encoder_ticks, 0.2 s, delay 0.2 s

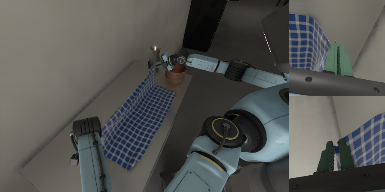R joints 76 -10 -73 39 -118 33 -86, 674 169 208, 60 60 -53, -37 -37 -85, 12. L joints 86 125 -87 117 80 -66 -49, 227 639 214, 36 24 -90, 62 66 42, 2. Torso joints 396. Camera -74 482 743, 65 -20 -73, -30 -96 -1
2908,1931,1223,2490,710,2424,1065,12,3031,3465,1057,3382,2954,1292,1488,2,396

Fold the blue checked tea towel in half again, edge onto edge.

2905,1932,1221,2493,706,2419,1069,6,3030,3462,1056,3379,2952,1294,1488,2,396
